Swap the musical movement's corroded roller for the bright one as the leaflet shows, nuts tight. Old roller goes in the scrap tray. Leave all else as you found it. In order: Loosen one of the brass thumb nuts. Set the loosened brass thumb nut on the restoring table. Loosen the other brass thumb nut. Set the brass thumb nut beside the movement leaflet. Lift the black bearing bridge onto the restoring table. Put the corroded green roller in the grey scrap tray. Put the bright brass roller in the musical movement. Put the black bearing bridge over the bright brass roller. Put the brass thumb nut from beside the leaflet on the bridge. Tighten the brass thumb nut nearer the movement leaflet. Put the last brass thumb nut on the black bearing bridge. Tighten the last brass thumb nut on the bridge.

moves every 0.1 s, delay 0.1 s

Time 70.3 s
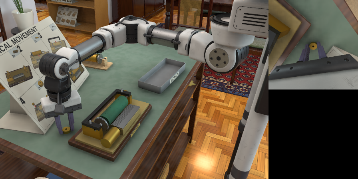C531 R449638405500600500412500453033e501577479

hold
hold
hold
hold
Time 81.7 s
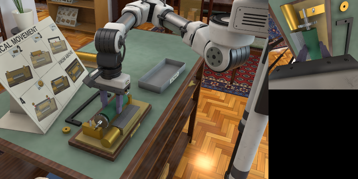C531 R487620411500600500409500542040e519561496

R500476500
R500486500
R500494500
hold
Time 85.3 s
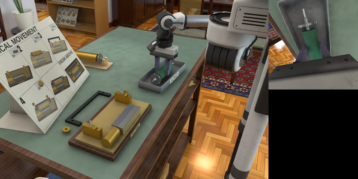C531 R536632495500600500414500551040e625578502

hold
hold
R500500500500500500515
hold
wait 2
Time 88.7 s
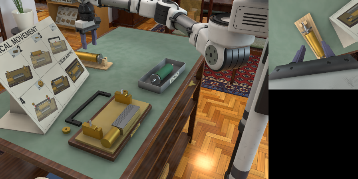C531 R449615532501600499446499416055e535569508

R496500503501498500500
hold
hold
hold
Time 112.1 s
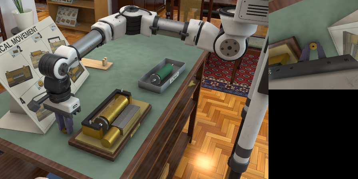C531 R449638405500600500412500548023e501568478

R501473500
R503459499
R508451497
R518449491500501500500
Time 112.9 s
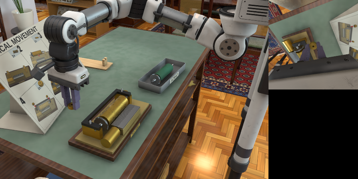C531 R461609399499600500413499550023e504552478

R525497487500502499500
R513500492
hold
hold
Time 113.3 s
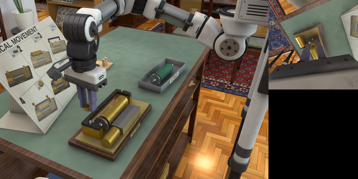C531 R472607393500600500415500552023e505549477

hold
hold
R500508499500482500500
R499516499500462500500
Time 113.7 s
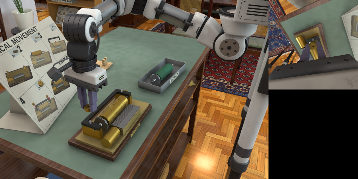C531 R472607393500600500415500552023e505549477

R500519499500451500500
R500517500500448500500
R500513500500446500500
R500509500500445500500
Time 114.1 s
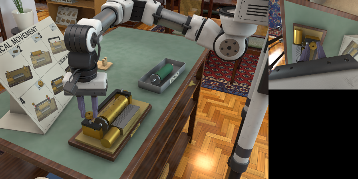C531 R472614393500600500401500490023e503556478

R500505500500445500500
R500503500500445500500
R501502499500446500500
R501503499500451500500
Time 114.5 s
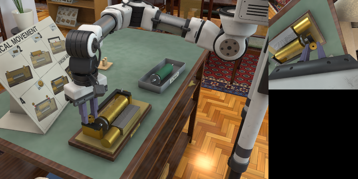C531 R472617393500600500439500420023e502562478

R500504500500469500500
R500505500
hold
R501502499
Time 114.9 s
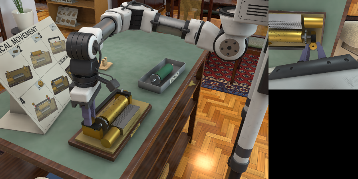C531 R472618394500600500482500402023e502564478

hold
hold
R501502499500523499500
R501502499500546499500
R501502499500556500500
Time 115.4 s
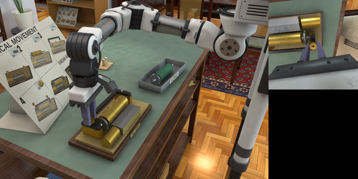C531 R472618394500600500461500408023e502564478

R501502499500557500500
R501502499500557500500
R501502499499558500500e501495500
R501502499499558500500
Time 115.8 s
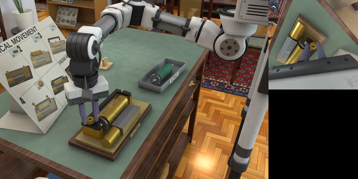C531 R472618393500600501410500456023e502560478

R500502499500557500500
R500502499500557500500
R500502499500557500500
R500502499500558500500
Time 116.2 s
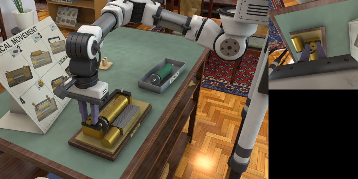C531 R472618393500600500412500547023e503557478

R500502499500558500500
R500502499500557500500
R500502499500557501500
R500502499500558501500
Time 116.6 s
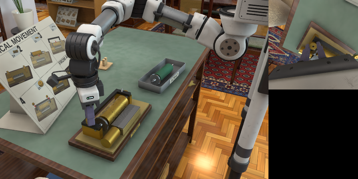C531 R472618393500600500475500597023e504552477

R500502499500554500500e501496499
R500502499500534500500
R500502499500513500500
hold
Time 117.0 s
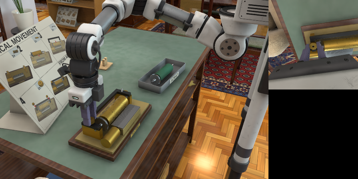C531 R471618393500600500535500594023e505549476

hold
R500502499500501500515
R500502499500501500506
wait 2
R500500500500500500500
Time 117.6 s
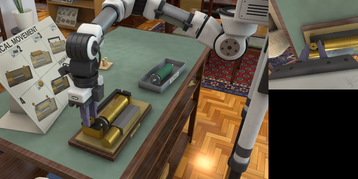C531 R472618392500600500536500593036e505549476

R500497500500496500500
R500496500500489500500
R500497500500470500500
R500499500500451500500
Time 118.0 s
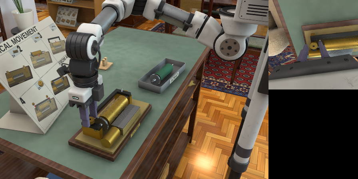C531 R472617392500600500528500596029e505549476

R500500500500441500500
R500500501500439500500
R500500501500440500500
R500500500500440500500
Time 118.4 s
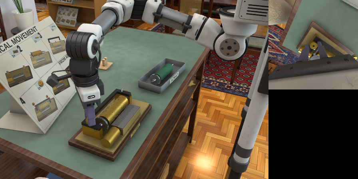C531 R472617392500600500461500592029e504554477

R500500500500439500500
R500500500500439500500
R500500500500440500500
R500500499500440500500
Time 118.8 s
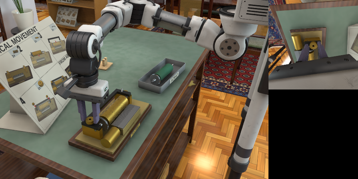C531 R472617393500600500401500516029e503559478

R499500500500439500500
R500500500500439500500
R500500500500439500500
R500500500501439500500
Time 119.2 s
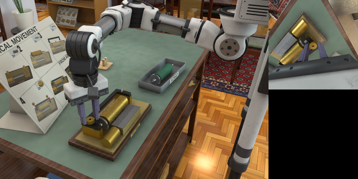C531 R472617393500600500426500433029e502563478

R500501500501440500500
R500501500500440500500
R500500501500439500500
R500500501500443500500e499510501
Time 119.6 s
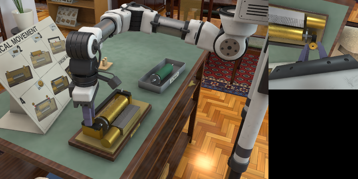C531 R472617393500600500495500400029e501566478

R500501500500460500500
R500503500500480500500
R500502500500493500500
hold
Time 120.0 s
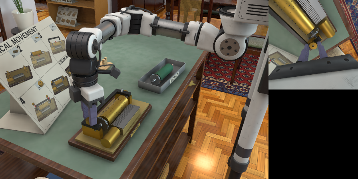C531 R471618393500600500562500421029e501569478

hold
hold
R500500500500500500470
hold
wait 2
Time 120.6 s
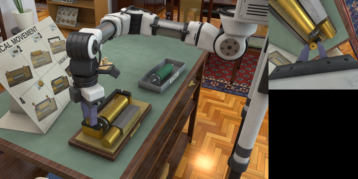C531 R471618393500600500563500422029e501569478

hold
hold
R500500500501512500500
R500500500500535500500
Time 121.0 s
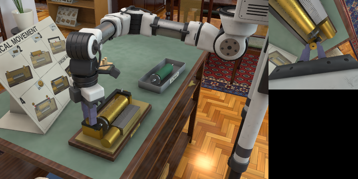C531 R471618393500600500563500422023e501569478

R499500500500551500500
R499500500500556500500
R499500500500556500500
R500500500500556500500
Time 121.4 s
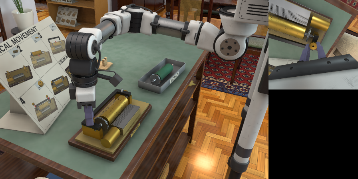C531 R472618394500600500503500400023e501567478

R500500500500557500500
R500500500500557500500
R500501500500556500500
R500501500500556500500e501495500
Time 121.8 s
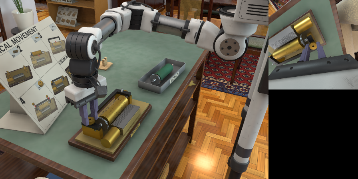C531 R472618393500600500428500431023e502563478

R500501500500557500500
R499501500500557500500
R499500500500556500500
R499500500500556500500
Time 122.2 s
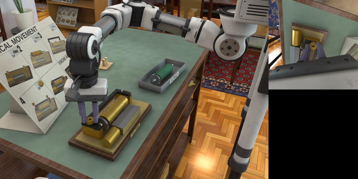C531 R472618393500600500400500507023e502560478

R499500500500557500500
R499500500500557500500
R499500500500557500500
R499500500500556500500e502491499
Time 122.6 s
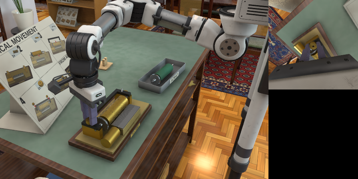C531 R472618393500600500438500579023e503556478

R499500500500556500500
R499500500500557500500
R499500500500544500500
R499500500500522500500
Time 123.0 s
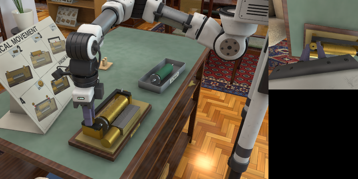C531 R472618393500600500517500598023e504551477

hold
hold
R499500500500499500515
R499500500500499500506
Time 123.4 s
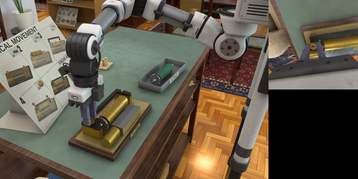C531 R471618393500600500536500593023e505550477

hold
hold
hold
R501500499500500500500
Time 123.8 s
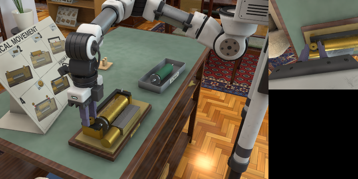C531 R471618393500600500536500593029e504550477

hold
R500499500500496500500
R500497500500488500500
R500497500500470500500
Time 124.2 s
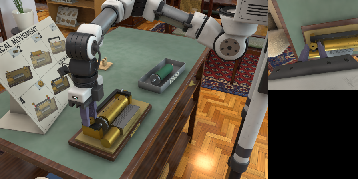C531 R471618392500600500532500595029e504550477

R500499500500451500500
R500500500500441500500
R500500500500439500500
R500501500500439500500
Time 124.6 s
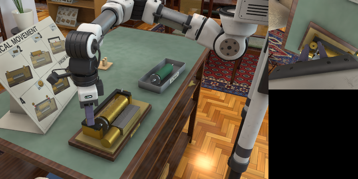C531 R472617392500600500461500592029e504554477

R500500500500440500500
R500500500500440500500
R500500500500439500500
R500500500500439500500
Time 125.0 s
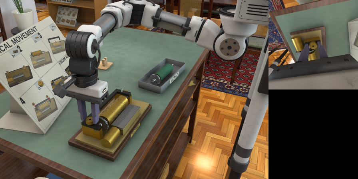C531 R472617393500600500407500538029e502559478

R500501500500440500500
R500501500500440500500
R500500500500439500500
R500500500500439500500
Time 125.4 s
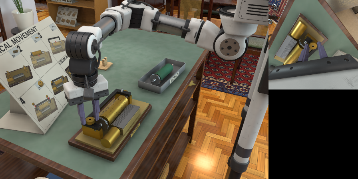C531 R472617393500600500419500442029e502563478

R501500500500439500500
R500500500500439500500
R500500500500440500500
R500500500500440500500e498510498
